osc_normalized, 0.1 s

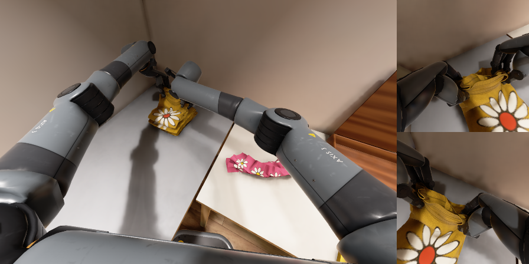R 686 142 883, -14 38 -91, 89 -36 -29, 3, tips 15 38 122, 24 58 125, 6 57 124, -13 52 121. L 733 242 901, -37 -20 -91, -89 35 28, 3, tips 17 -35 124, 24 -54 124, 6 -55 124, -13 -49 121. Base. Camera 126 8 1371, 62 7 -78, 11 -99 0

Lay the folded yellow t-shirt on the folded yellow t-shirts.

[0.005, -0.004, -0.019, -0.013, -0.010, 0.002, 1.00, 0.000, 0.000, 0.000, 0.000, 0.000, 0.000, 0.000, 0.000, 0.000, 0.000, 0.000, 0.000, 0.009, -0.006, -0.011, 0.000, 0.000, 0.000, 1.00, 0.000, 0.000, 0.000, 0.000, 0.000, 0.000, 0.000, 0.000, 0.000, 0.000, 0.000, 0.000, 0.000, 0.000, 0.000]
